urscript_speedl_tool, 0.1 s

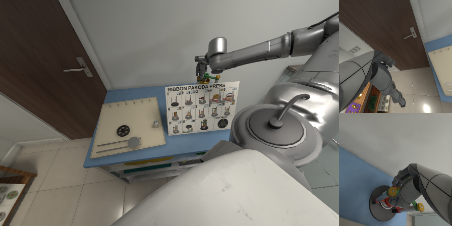R 196 413 649, 1 100 0, -4 0 100, 38, tips 14 23 134, 26 78 135, 7 78 135, -11 44 71. L -560 176 176, 0 100 0, 57 0 -82, 104, tips 9 10 133, 25 -112 135, 7 -113 135, -11 -113 131. Base. Head -35 50. Camera 641, 0 77 64, 100 0 0

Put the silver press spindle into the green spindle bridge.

speedl(in_tool([0.091, -0.023, -0.125, 0.09, 0.01, -0.09]), a=5) # right
rq_move(160) # right
set_thumb([0.000, 0.000, 0.000]) # right
set_index([0.000, 0.000, 0.000]) # right
set_middle([0.000, 0.000, 0.000]) # right
set_ring([0.000, 0.000, 0.000]) # right
speedl(in_tool([0.003, 0.001, -0.001, 0.00, 0.00, 0.00]), a=5) # left
rq_move(0) # left
set_thumb([0.000, 0.000, 0.000]) # left
set_index([0.000, 0.000, 0.000]) # left
set_middle([0.000, 0.000, 0.000]) # left
set_ring([0.000, 0.000, 0.000]) # left
set_base([0.000, 0.000, 0.00])
set_head([0.00, 0.00])
